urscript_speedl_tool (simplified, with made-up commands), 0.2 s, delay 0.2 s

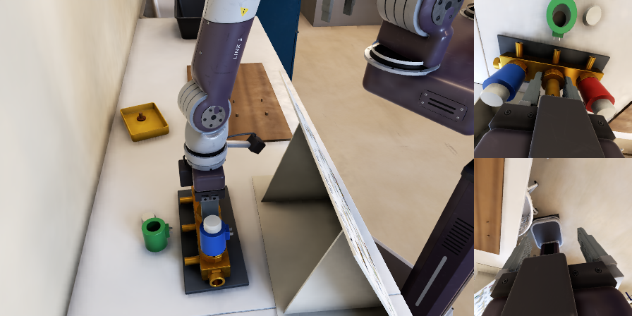R 311 355 1150, 0 100 0, 77 0 64, 94. L -43 504 473, 0 100 1, -17 -1 98, 44. Base. Camera 571, 1 63 78, 100 -2 0

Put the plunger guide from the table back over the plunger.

right: speedl(in_tool([0.000, 0.000, 0.000, 0.00, 0.00, 0.00]), a=5)
right: rq_move(0)
left: speedl(in_tool([0.001, 0.001, 0.013, 0.00, 0.00, 0.00]), a=5)
left: rq_move(163)
set_base([0.000, 0.000, 0.00])
